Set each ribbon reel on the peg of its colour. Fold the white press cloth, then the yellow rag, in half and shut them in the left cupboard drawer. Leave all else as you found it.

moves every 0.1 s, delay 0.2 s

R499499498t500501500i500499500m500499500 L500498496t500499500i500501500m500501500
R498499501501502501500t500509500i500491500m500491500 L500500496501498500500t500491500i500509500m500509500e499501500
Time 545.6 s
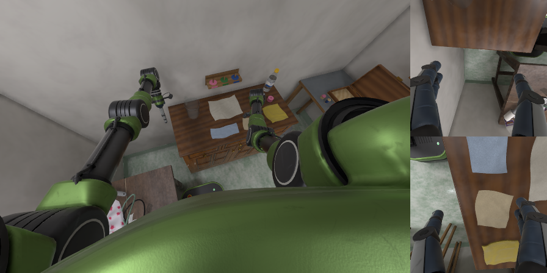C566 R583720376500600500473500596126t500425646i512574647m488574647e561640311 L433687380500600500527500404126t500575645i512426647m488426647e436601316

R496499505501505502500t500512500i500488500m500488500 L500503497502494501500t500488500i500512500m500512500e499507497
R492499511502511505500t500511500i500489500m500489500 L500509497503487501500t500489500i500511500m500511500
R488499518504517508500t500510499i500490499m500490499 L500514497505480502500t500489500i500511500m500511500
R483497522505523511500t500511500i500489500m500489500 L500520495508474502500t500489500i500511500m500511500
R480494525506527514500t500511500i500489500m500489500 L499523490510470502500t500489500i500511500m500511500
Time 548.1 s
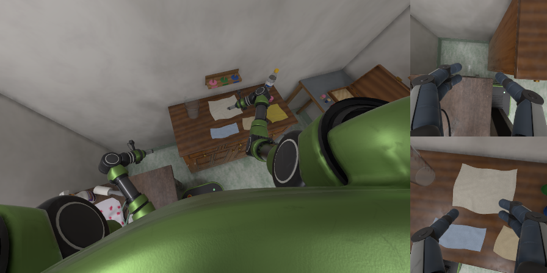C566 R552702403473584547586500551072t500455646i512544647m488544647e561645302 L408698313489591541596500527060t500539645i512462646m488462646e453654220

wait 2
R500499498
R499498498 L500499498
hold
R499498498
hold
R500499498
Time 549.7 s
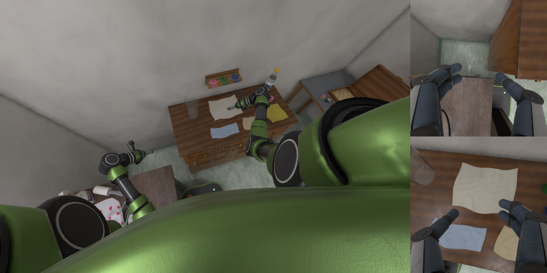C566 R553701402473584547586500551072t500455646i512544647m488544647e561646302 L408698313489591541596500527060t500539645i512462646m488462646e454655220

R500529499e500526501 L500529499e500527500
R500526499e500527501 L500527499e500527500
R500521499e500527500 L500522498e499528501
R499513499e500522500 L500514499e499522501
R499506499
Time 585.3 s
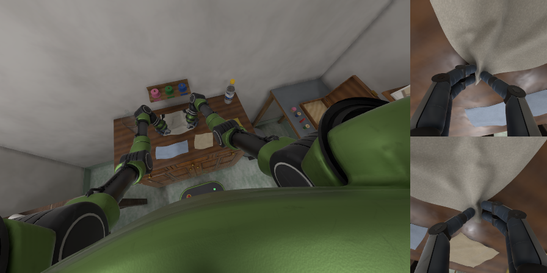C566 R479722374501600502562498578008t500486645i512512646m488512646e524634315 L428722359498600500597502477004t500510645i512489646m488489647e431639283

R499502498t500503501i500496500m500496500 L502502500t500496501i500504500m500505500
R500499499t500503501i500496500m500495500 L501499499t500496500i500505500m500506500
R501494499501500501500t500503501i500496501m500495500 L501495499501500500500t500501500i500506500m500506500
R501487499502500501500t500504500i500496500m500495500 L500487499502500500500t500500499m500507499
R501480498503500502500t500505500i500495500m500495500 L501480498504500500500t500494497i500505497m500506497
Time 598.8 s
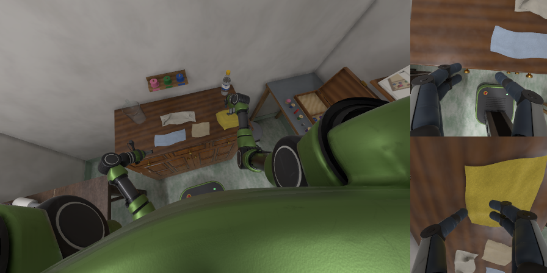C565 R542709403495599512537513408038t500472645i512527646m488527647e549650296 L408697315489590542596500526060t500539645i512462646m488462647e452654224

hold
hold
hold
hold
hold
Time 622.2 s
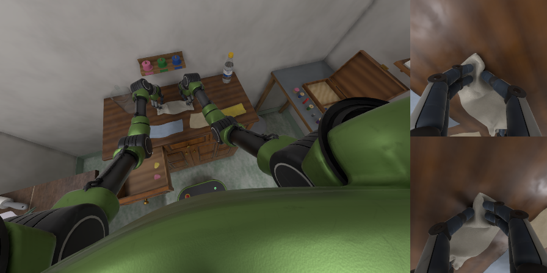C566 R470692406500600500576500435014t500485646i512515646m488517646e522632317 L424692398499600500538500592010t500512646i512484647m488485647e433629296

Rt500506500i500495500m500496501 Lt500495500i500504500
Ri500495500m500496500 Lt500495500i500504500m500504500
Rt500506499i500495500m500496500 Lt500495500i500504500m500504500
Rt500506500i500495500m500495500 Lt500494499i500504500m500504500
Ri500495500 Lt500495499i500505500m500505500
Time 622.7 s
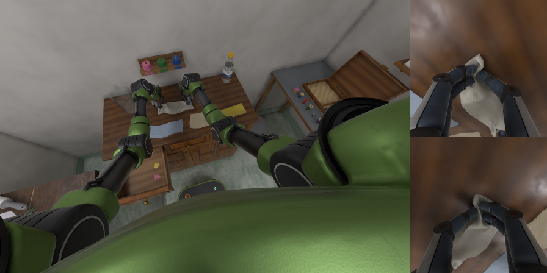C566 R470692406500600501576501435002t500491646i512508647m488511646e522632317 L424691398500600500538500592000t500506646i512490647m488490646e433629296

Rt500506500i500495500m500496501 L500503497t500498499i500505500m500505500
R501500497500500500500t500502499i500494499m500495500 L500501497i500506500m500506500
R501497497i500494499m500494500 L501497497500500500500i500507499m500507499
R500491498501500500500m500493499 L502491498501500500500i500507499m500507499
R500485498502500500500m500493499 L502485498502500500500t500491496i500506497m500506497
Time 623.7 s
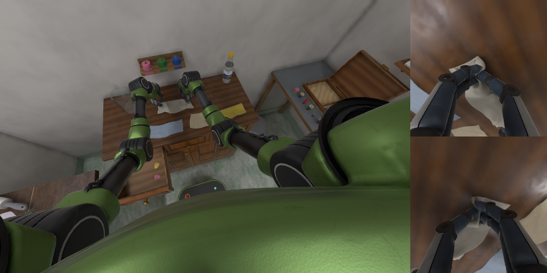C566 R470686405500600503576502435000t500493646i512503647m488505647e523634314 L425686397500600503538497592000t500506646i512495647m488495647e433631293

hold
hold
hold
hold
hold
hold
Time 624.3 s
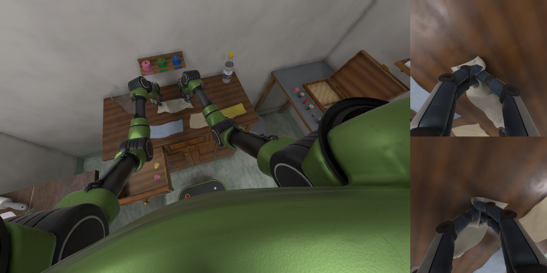C566 R470685405500600503576502435000t500493646i512503647m488505647e523633314 L425686397500600503538498592000t500506646i512495647m488495647e433631293

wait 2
R501494496502500501500 L501493496502500501500
R501488493503500501500 L502487493503500501500
R502477488505500501500 L503477488505500501500
R503468483507500501500 L503467484507500501500
R504460479509500501500 L504460479509500501500
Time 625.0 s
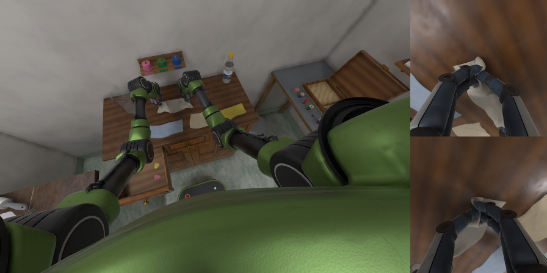C566 R470682403499600506576505435000t500493646i512503647m488505647e524635311 L425682395499600506538495592000t500506646i512495647m488495647e434633290

R504457476509500502500 L504456476510500502500
R505459472509499502500 L505458471509500502500
R505464466507498501500 L505464465507499501500
R506473458505497500500 L506473456505498501500
R506481450503496500500 L506481447
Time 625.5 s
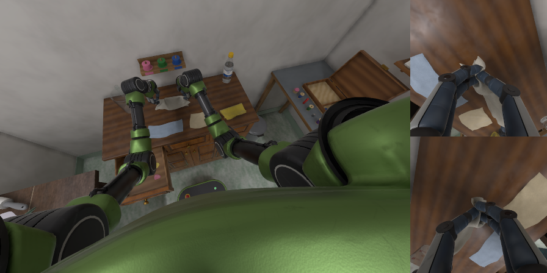C566 R471667395496598518576515437000t500493646i512503647m488505647e527643302 L427667386497598518538485591000t500506646i512495647m488495647e436642279

R506487445502495500500 L507487440501497500500
R507490442501495500500 L507490437500497500500
R506492441500495499500 L508491436500496500500
R507493440500494499500 L508492436
R506493440500494499500 L507493435499496500500
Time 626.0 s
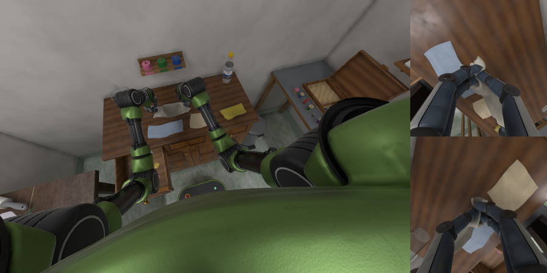C566 R473661374495598522580517442000t500493646i512503647m488505647e533650288 L429661364496598521535482592000t500506646i512495647m488495647e439650261

R507493441500494499500 L507493435499496500500
R506493443499495499500 L507493438
R506494447499495500500 L507494442499497500500
R505495457499496500500 L506495453
R504496468500497500500 L504496465500498500500
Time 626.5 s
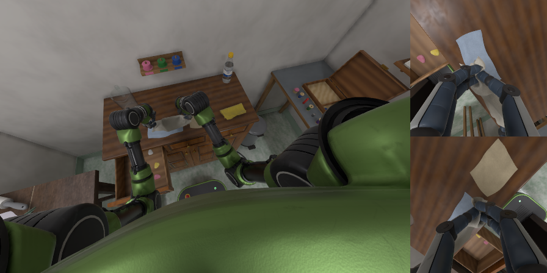C566 R475658351495597522584516449000t500493646i512503647m488505647e540654274 L431658339495598521531482593000t500506646i512495647m488495647e442655241

R503498480 L503498479
hold
hold
L501500499499500500500
R500499499
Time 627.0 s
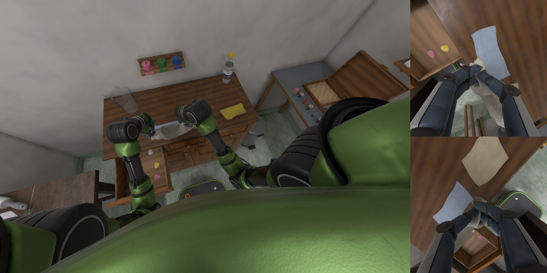C566 R476658343494597521586516451000t500493646i512503647m488505647e543655270 L432657331494598521529481594000t500506646i512495647m488495647e444655233

L500499499
hold
hold
B497504500
B492513500
B485522500
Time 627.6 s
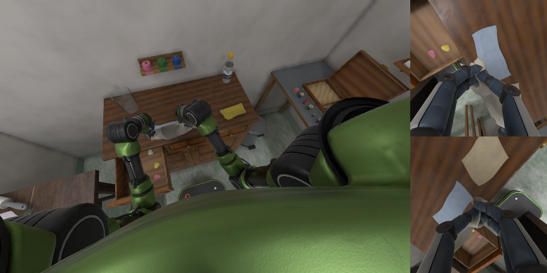C566 R476658343494598521586516451000t500493646i512503647m488505647e542655269 L432657330494598520529482594000t500506646i512495647m488495647e443655233

B478531500
L497499495 B473539500
B469545500
B466549500
B464552500
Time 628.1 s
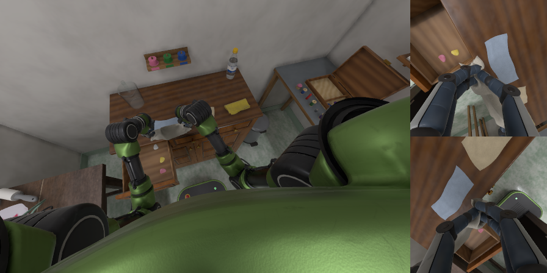C566 R476657342494598521586516451000t500493646i512503647m488505647e540655266 L432657330494598520529482594000t500506646i512495647m488495647e441655230

B463553500
B463552500
B465549500
B469545500
B473539500
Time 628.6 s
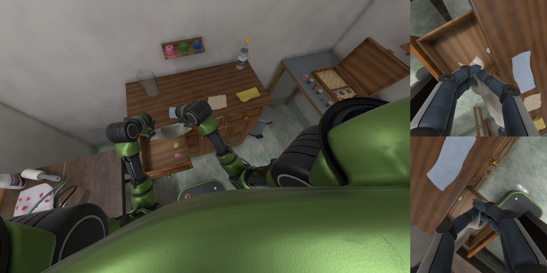C566 R476657343494598521586516451000t500493646i512503647m488505647e541655267 L433657331494598520529482594000t500506646i512495647m488495647e442655231

B478532500
B484524500
B490515500
hold
hold
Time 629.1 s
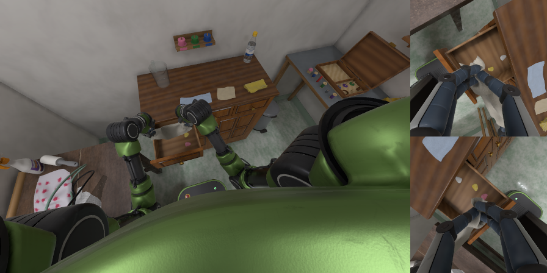C566 R477657344494597522586516451000t500493646i512503647m488505647e543655270 L433657331495598521529482594000t500506646i512495647m488495647e444655234

B500500500
hold
R499501497 L499502497
R499508496500500499500 L499509496499500500500
R501520497498500497500 L501520497497500501500
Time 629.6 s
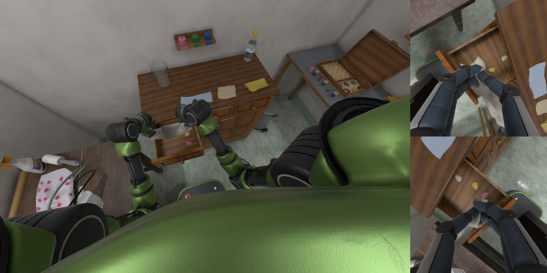C566 R476658343494598521586516451000t500493646i512503647m488505647e542655269 L432657330494598520529482594000t500506646i512495647m488495647e443655232

R502535497496500496500 L503535497495500502500
R503548497495500494500 L504548497494499503500
R503557495495501493500 L504558496492499504500
R503562494494501493500 L504563494492499504500
R503564493494501493500 L504565494491499504500
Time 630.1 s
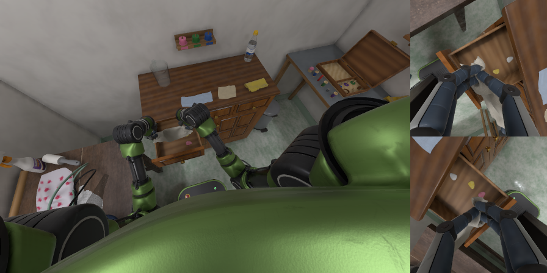C566 R477669342499599517586510450000t500493646i512503647m488505647e545655267 L433669330492599515529488595000t500506646i512495647m488495647e444655228

R503564494494500492500 L504564494491499504500
R503562495494500491500 L504562496491499505500
R502558498495500491500 L502558498491499506500
R499552503496500491500 L501552503492500506500
R497545509498500491500 L498545510494500506500
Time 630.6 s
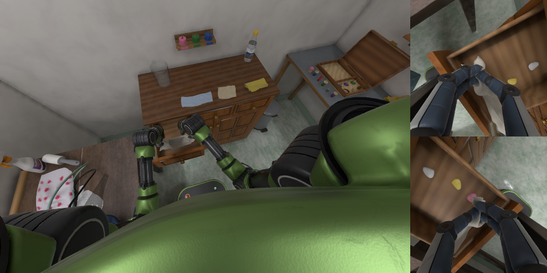C566 R478695340510599509586495449000t500493646i512503647m488505647e546655266 L434695328486599502528502596000t500506646i512495647m488495647e444655226

R495539517499500492500 L496539517496500506500
R493534524501500494500 L494534523497500506500
R492531527502500496500 L493531527499500504500
R492529529 L492529529501500503500
R492527529502500499500 L492527529
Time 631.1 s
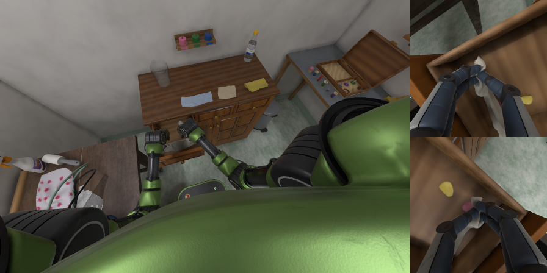C566 R476712346521598506585484449000t500493646i512503647m488505647e539654273 L433712334478597494527512596000t500506646i512496647m488495647e444655235

R493526528502500500500 L492526527502500501500
R494524524503500501500 L493524525502500501500
R495521520t500526484i500481489m500481489 L494521520502500501500t500474484i500519490m500520490
R496516514t500512492i500494495m500493495 L496516514t500487492i500507495m500508495
R498510509t500493498i500512499m500510499 L497510509502500500500t500507498i500490499m500491499
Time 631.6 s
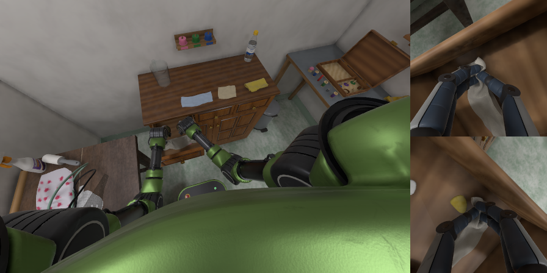C566 R473723357523597508584484449000t500493646i512503647m488505647e533651281 L430723345476597495527512596000t500506646i512496647m488495647e443654246

R499506504t500483500i500519500m500518500 L499505504t500515499i500483500m500483500
Rt500481501i500521501m500520501 Lt500520500i500481500m500481500
R500500500i500514501m500514501 Lt500515501i500487501m500487501
Rt500495500i500506500m500505500 Lt500506500i500494500m500495500
Ri500501500
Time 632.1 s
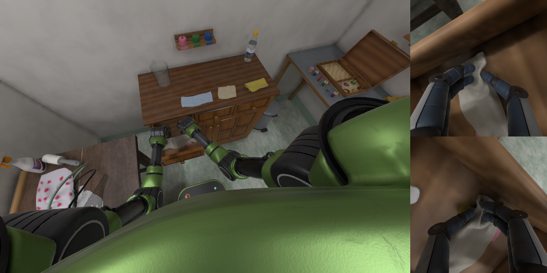C566 R472727360522597509585486449026t500478645i512520646m488521646e531651283 L429727348476597496526510596025t500521645i512480646m488479646e443654248

Rm500499500 Lt500499500
hold
Rt500500501
L500500499i500501500
R501498499 L500498499
R501493499 L500493499
R501484499 L501485499
R500471499 L501474499
R501458497 L501462497
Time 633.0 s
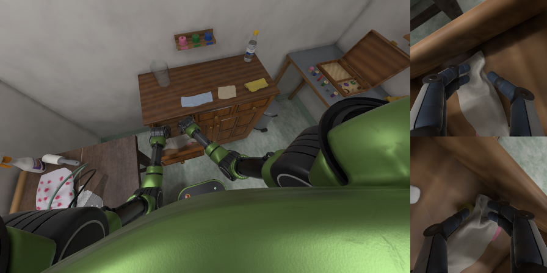C566 R472726360522597509585486449031t500475646i512523646m488523647e531651282 L429726348476597497527510596030t500524645i512477646m488477647e443654248

R502446494 L502450495
R506439493500501500500 L501443491500501500500
R513439497500502501500 L499438485500502500500
R525444506501504501500t500494499i500506500m500506500 L494439476500505500500t500499500m500501500
R541456518501507502500 L487444464500509499500t500494498i500504499m500505499
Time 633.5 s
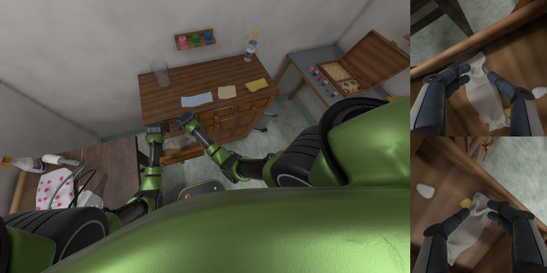C566 R473708359522597510584486448031t500475646i512523646m488523647e534652279 L429709346476597497527509596030t500524645i512477646m488477647e443654244

R555467529501509504500i500505500 L478450453501513498500t500499500i500501500m500501500
R566476538501511505500t500498500 L471456443501517497500t500493498i500505499m500506498
R572481543501512505500 L466459437502519496500t500501501i500499501m500501500
R575484545501512505500 L464461434502521496500i500499501m500499501
R575485546501513505500 L463462434502521496500
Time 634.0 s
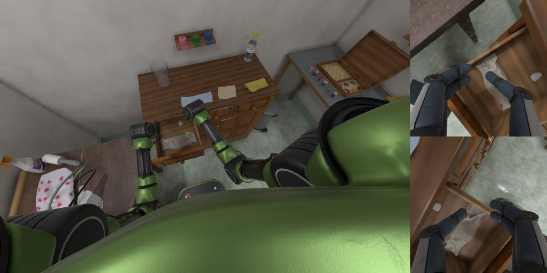C566 R492692368517598509579491439042t500470645i512529647m488529647e540653280 L422688330478598502542507591022t500519644i512480646m488481646e444655230

R575486547502513506500 L465464436502521497500
R576487547502513506500 L468468443502519497500
R576488547502513505500 L475475454501515498500
R576489548502513505500 L482483468501510498500
R576490548502513505500 L490491481
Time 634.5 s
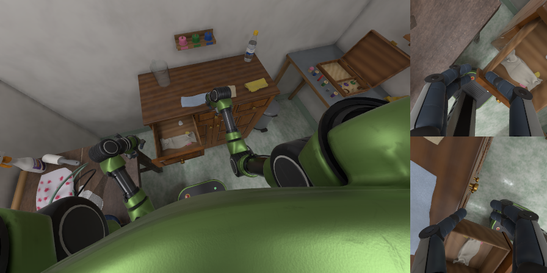C566 R521687387511599507568498426042t500470645i512529647m488529647e545651289 L408674306486598511565501576025t500521645i512479647m488479647e451655223

R576490548502513505500
R576491548502513505500 L498498496499501500500
R576491548501513505500
R576492548501513506500
R575492547502513506500
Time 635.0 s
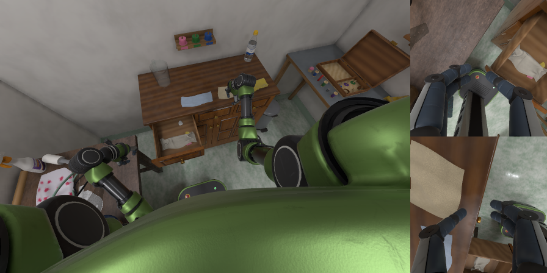C566 R551683407504600508553504415042t500470645i512529647m488529647e554645305 L404670300488598512570500571026t500521645i512479647m488479647e451655224

R572492545502513505500
R565492541502511504500
R551493532502509503500
R536495522502506502500
R520497512501504501500
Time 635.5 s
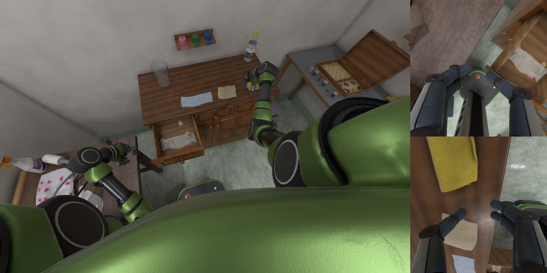C566 R579681425498600509537509408042t500470645i512529647m488529647e566631321 L404670300487598512570500571026t500521645i512479647m488479647e451655224

hold
R502498501
hold
hold
hold
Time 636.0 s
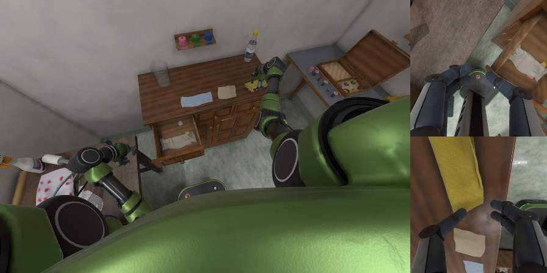C566 R587680429497599510533510406042t500470645i512529647m488529647e569628325 L404670300487599512570500571026t500521645i512479647m488479647e451655224

hold
R498499498 L499500499
hold
hold
R499498499
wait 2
B502498500
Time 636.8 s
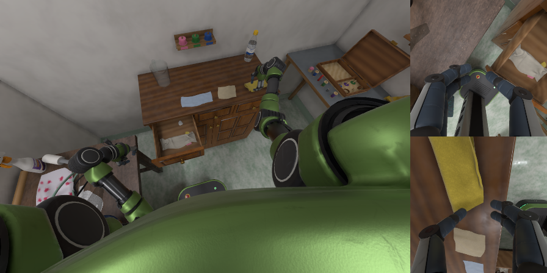C566 R586680429497599510533510406042t500470645i512529647m488529647e569628324 L404670300487599512570500571026t500521645i512479647m488479647e451655224

B511492500
B523483500
B533476500
B535474500
B530477500
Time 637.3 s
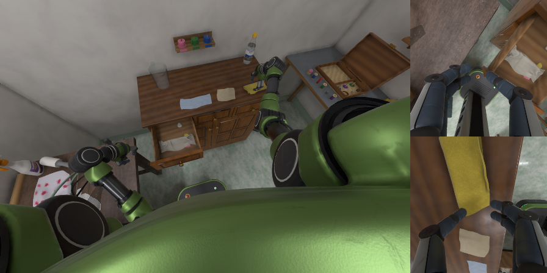C565 R587679431497599510533511406042t500470645i512529647m488529647e570628327 L404670301488598512570500571026t500521645i512479647m488479647e451655226

B518486500
hold
hold
hold
hold
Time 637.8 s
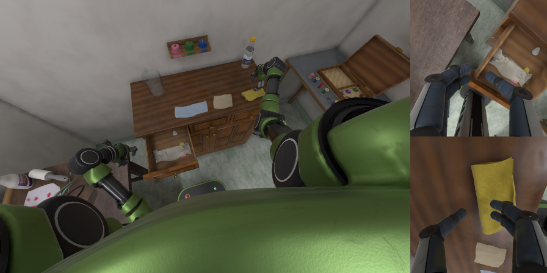C566 R586680428497599510533510406042t500470645i512529647m488529647e568629322 L403670298487598512570500571026t500522645i512479647m488479647e450655222

hold
hold
hold
hold
hold
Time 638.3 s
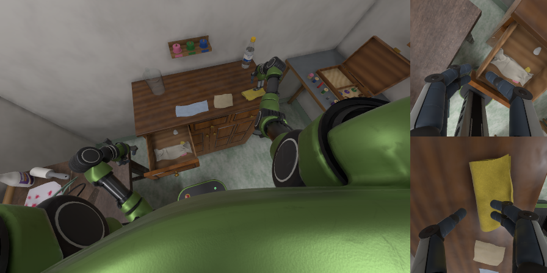C566 R586681429497600509533510406042t500470645i512529647m488529647e569628323 L404671299487599512570501571026t500522645i512479647m488479647e450655223

hold
hold
hold
hold
R498503497499498499500
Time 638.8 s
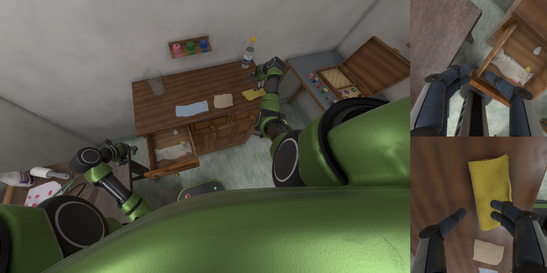C566 R586680429497599510533510406042t500470645i512529647m488529647e569628325 L404670300488599512570500571026t500522645i512479647m488479647e451655224

R497508495497496499500
R496516494495494498500
R496521495494494498500
R496523496494495498500
R497521497495497498500t500504500i500496500m500496500
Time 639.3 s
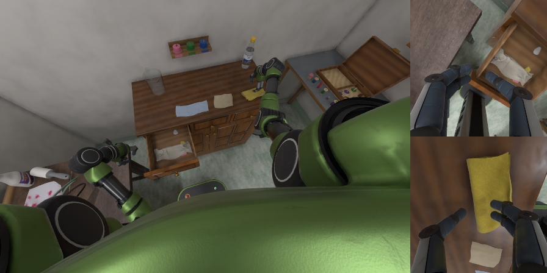C566 R585684428498600505538505408042t500470645i512529647m488529647e569627326 L404670300487598512570500571026t500522645i512479647m488479647e451655224

R498516498t500505500i500495500m500495500
R499511498498499499500t500505500i500495500m500495500
Rt500505500i500495500m500495500
R499503499t500505500i500495500m500495500
Rt500505500i500495500m500495500
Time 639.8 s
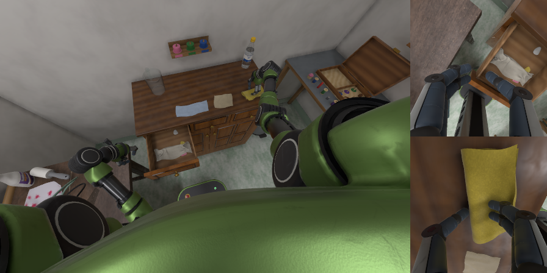C566 R585691428500600500541500409032t500475645i512524646m488525647e569624329 L404670300487598512570500571026t500522645i512479647m488479647e451655224

Rt500505500i500495500m500495500
Rt500505500i500495500m500495500
Rt500505500
Rt500505500i500496500m500496500
Rt500505500i500496500m500496500
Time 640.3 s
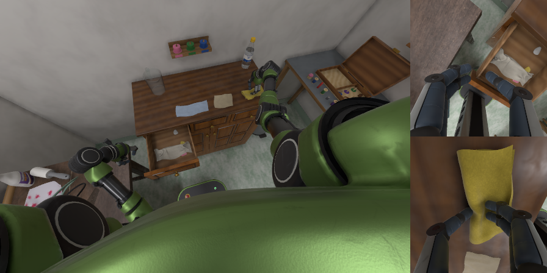C566 R585691428500600500541500409019t500482645i512519646m488518646e569623330 L404670300488599512570500571026t500522645i512479647m488479647e451655224

Rt500505500i500496500m500496500
Rt500505500i500496500m500496500
Rt500505500i500496500m500496500
Rt500505500i500496500m500496500
Rt500505500
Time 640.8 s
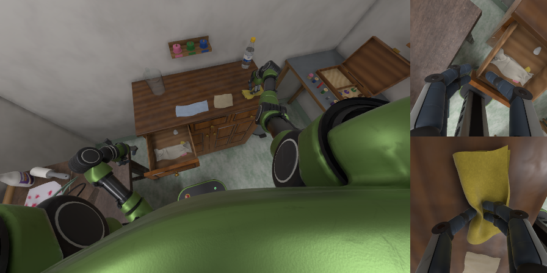C566 R585691428500600500541500409008t500489646i512514646m488514646e569623330 L404670300488598512570500571026t500522645i512479647m488479647e451655224

Rt500506499i500496500m500496500
Rt500507499i500495500m500495500
R500502498t500502499
R500499498t500508496i500495498m500495498
R500496498t500518490i500487494m500487494
R499488498501500500500t500527485i500480491m500480491
R499478498503500501500t500528483i500479490m500480490
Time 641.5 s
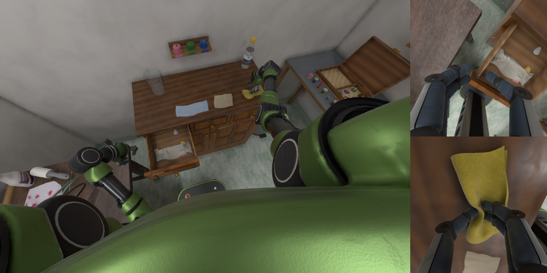C566 R585690428500600500541500409003t500492646i512513647m488512647e569623329 L404670300488599512570500571026t500522645i512479647m488479647e451655224

R500467498506500502500t500526484i500480491m500480491
R500460497508500502500
R500459497510500503500
R500460497510500503500
R500467498509500503500
